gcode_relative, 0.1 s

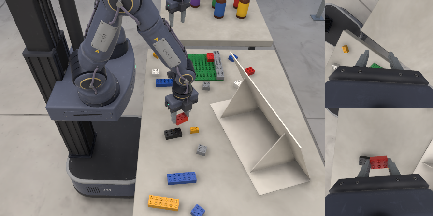R 375 -236 65, 0 0 -100, 85 52 0, 46. L 366 335 123, 0 0 -100, 82 57 0, 55. Base. Camera 328 -894 851, -2 67 -75, 100 3 0

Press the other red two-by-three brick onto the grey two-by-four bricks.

T1 G91 G1 X8.5 Y18.3 Z0.8 A-0.3 B0.3 C3.1 S36.4
